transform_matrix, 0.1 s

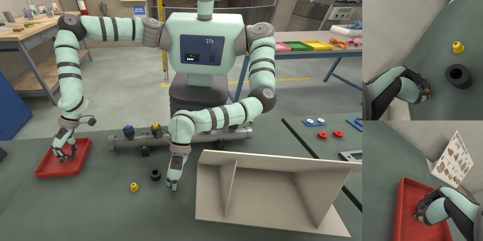R 553 -435 23, 0 0 -100, 92 -38 0, 4, tips 12 30 104, 20 46 105, 5 49 105. L 596 -25 19, 0 0 -100, -100 -2 0, 5, tips 11 -30 105, 21 -48 106, 5 -47 105. Base. Camera 860 45 528, -75 -13 -65, -18 98 0
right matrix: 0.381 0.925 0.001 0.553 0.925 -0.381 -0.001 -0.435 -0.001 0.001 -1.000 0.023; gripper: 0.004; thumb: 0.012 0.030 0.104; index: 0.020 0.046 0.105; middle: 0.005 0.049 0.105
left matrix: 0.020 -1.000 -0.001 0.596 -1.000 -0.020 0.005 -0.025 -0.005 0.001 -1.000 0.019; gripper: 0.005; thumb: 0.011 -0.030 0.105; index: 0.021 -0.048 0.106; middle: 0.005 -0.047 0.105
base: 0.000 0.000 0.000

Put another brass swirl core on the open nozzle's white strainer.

right matrix: 0.381 0.925 0.001 0.553 0.925 -0.381 -0.002 -0.435 -0.001 0.001 -1.000 0.024; gripper: 0.000; thumb: 0.012 0.040 0.100; index: 0.019 0.043 0.103; middle: 0.005 0.043 0.102
left matrix: 0.006 -1.000 0.001 0.595 -1.000 -0.006 -0.002 -0.025 0.002 -0.001 -1.000 0.033; gripper: 0.001; thumb: 0.013 -0.039 0.102; index: 0.019 -0.042 0.104; middle: 0.005 -0.044 0.103
